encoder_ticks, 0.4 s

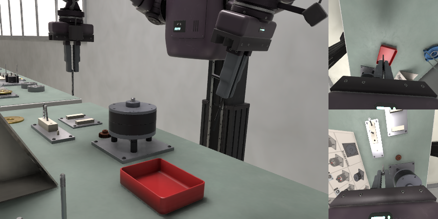R joints 119 17 -117 90 -72 27 -104, 513 -67 217, 1 0 -100, -100 9 -1, 9. L joints 142 70 -144 91 -81 29 24, 460 428 222, 4 -26 -97, 99 14 0, 5. Torso joints 777. Base. Camera 855 725 293, -64 -74 -22, -76 65 4
3402,2239,720,3071,1224,2356,862,9,3669,2846,414,3079,1131,2382,2318,5,777,0,0,2048

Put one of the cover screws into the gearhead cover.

3425,2140,736,3051,1247,2400,773,0,3667,2846,414,3080,1133,2382,2319,0,778,0,0,2048
